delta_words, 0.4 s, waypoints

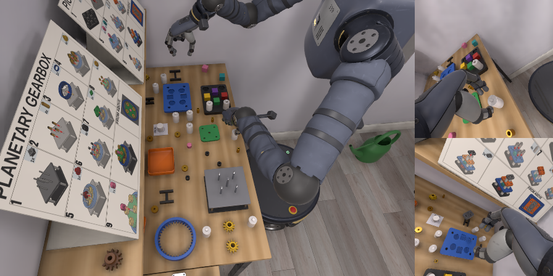R -75 609 791, 0 100 0, -100 0 10, 40, tips 15 19 124, 24 74 126, 6 74 125, -10 40 66, -21 39 59. L 136 839 622, 0 100 0, 17 0 -99, 33, tips 15 -23 124, 23 -71 125, 6 -71 125, -10 -40 66, -22 -39 60. Base. Camera 1710, 2 83 56, 100 -3 0

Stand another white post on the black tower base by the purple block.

R left 1 tipaway 0 close 1t500500500i500500500m500499500r500500500l500500500 L right 2 down 28 close 12t500495500i500508500m500508500r500499499l500500500 B500500500
